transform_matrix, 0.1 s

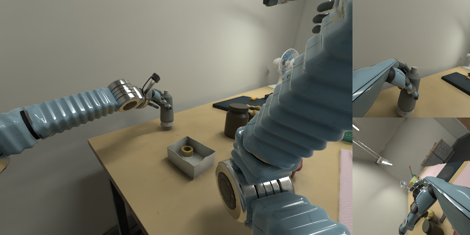R 609 -191 372, 91 40 5, 41 -91 -4, 108, tips 16 23 126, 25 155 127, 7 155 127, -11 156 122, -28 156 103. L 893 79 115, 32 -73 -61, -94 -32 -11, 45, tips 16 -59 127, 24 -120 127, 6 -122 127, -11 -119 122, -28 -119 106. Camera 298 6 285, 93 5 -36, 6 -100 0
right matrix: -0.032 0.406 0.913 0.609 -0.057 -0.913 0.404 -0.191 0.998 -0.039 0.053 0.372; gripper: 0.108; thumb: 0.016 0.023 0.126; index: 0.025 0.155 0.127; middle: 0.007 0.155 0.127; ring: -0.011 0.156 0.122; little: -0.028 0.156 0.103
left matrix: 0.112 -0.941 0.319 0.893 -0.610 -0.318 -0.725 0.079 0.784 -0.113 -0.610 0.115; gripper: 0.045; thumb: 0.016 -0.059 0.127; index: 0.024 -0.120 0.127; middle: 0.006 -0.122 0.127; ring: -0.011 -0.119 0.122; little: -0.028 -0.119 0.106

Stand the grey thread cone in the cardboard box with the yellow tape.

right matrix: -0.033 0.406 0.913 0.609 -0.058 -0.913 0.404 -0.191 0.998 -0.039 0.054 0.372
left matrix: 0.105 -0.942 0.318 0.878 -0.611 -0.314 -0.727 0.073 0.785 -0.118 -0.609 0.153; gripper: 0.030; thumb: 0.016 -0.063 0.128; index: 0.024 -0.115 0.127; middle: 0.006 -0.119 0.127; ring: -0.011 -0.118 0.122
